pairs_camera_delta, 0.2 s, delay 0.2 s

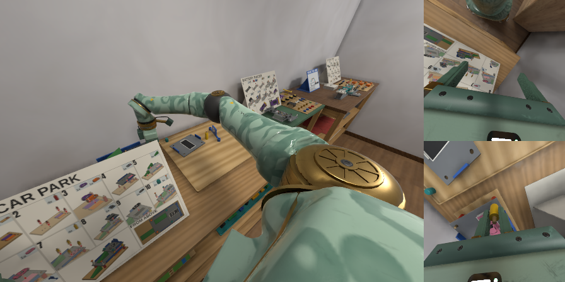R -254 38 638, -2 79 61, 43 56 -71, 19. L -320 234 155, 1 78 62, -58 51 -63, 110. Base. Head -54 39. Camera 543, 0 -78 -62

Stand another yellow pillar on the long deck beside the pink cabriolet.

R: position x=+0 y=+6 z=+4 grip=-19 | L: position x=+0 y=+0 z=+0 | base forward=+0 left=+0 turn_left=+0.0
